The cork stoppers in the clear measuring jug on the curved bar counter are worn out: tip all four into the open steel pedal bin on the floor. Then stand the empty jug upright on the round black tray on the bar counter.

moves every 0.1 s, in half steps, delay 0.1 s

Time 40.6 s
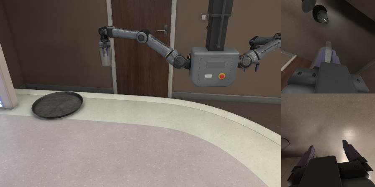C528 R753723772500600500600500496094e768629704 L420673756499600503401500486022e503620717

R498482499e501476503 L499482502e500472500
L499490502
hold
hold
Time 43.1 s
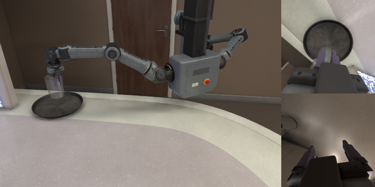C528 R649720775500600500590500543094e694623722 L362670606498600503419500442022e453615609

hold
hold
hold
hold
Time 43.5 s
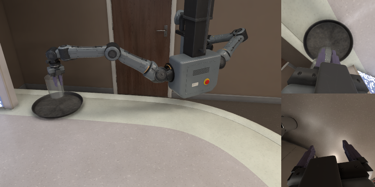C528 R649720775500600500590500543094e694623722 L362669606498600503419500442022e453614609

hold
L501516484
L499536471
L501552477
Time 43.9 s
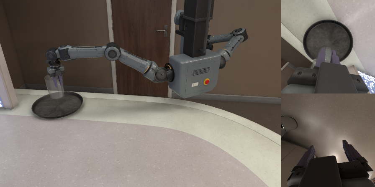C528 R649720775500600500590500543094e694623722 L362671604497600503419499442022e453614609

L500556488
L500550496
L498540499
L498530499
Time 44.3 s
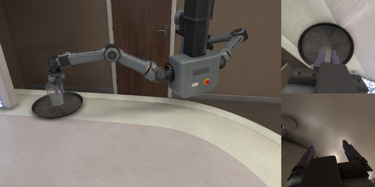C528 R649720775500600500590500543094e694623722 L362683601498600503419500442022e452616607

L500520500
L499508502
L499502502
hold
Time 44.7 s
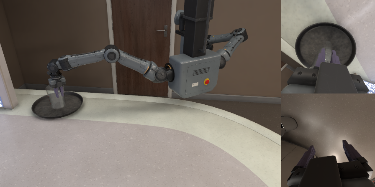C528 R649720775500600500590500543094e694623722 L362687601498600503419500442022e452617607

hold
L500502500500500500518
hold
hold
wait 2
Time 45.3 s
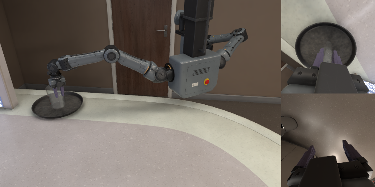C528 R649720775500600500590500543094e694623722 L362688601498600503419500442037e452618607

hold
L500488500500500500536
L501468498
L501446498
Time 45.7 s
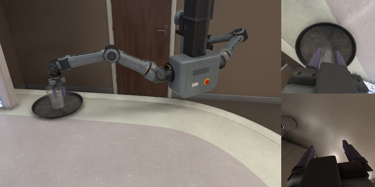C528 R649720775500600500590500543094e694623722 L362687601498600503419500442054e452617607

L501430498
L501418498
L501410498
L501414498
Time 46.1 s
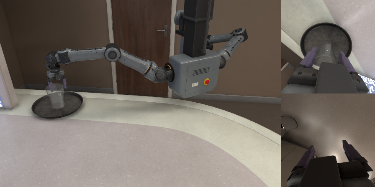C528 R649720775500600500590500543094e694623722 L362672600498600503419500442076e453615607

L501424498
L503448499
L503478499
hold
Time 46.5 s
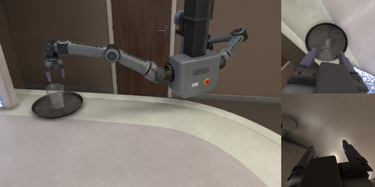C528 R649720775500600500590500543094e694624722 L362655600497600503419500442076e452617606

hold
hold
hold
hold
L499502502
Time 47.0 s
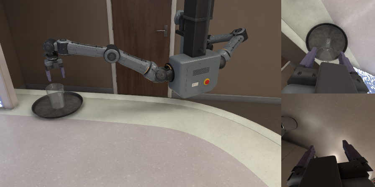C528 R649720775500600500590500543094e694623722 L362655600498600503419500442076e452617606

hold
hold
hold
hold
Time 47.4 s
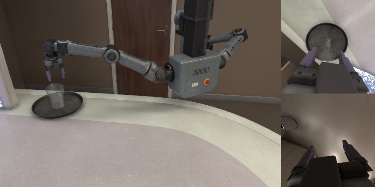C528 R649720775500600500590500543094e694623722 L362655600498600503419500442076e452617606

hold
hold
hold
hold
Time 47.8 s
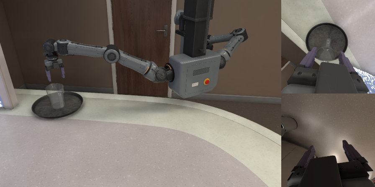C528 R649720775500600500590500543094e694623722 L362655600498600503419500442076e452617606

hold
hold
hold
hold
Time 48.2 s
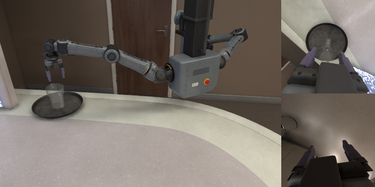C528 R649720775500600500590500543094e694623722 L362655600498600503419500442076e452617606

done
